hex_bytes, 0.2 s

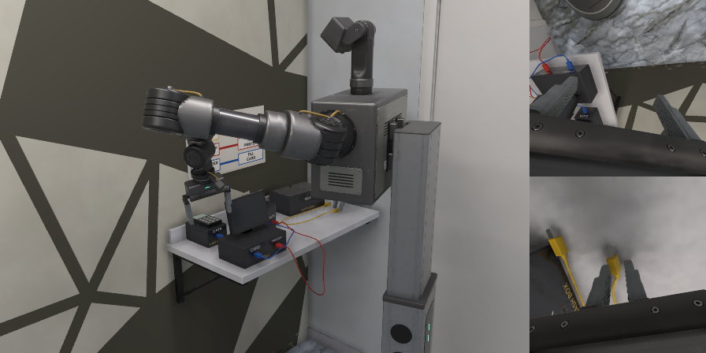R 310 756 2163, -18 97 18, 70 26 -67, 20. L -178 518 1446, 7 97 23, -91 15 -39, 110. Base. Camera 784, -1 27 96, 100 3 0

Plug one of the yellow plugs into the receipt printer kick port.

802802825800800800D09800800800800800800000800800800
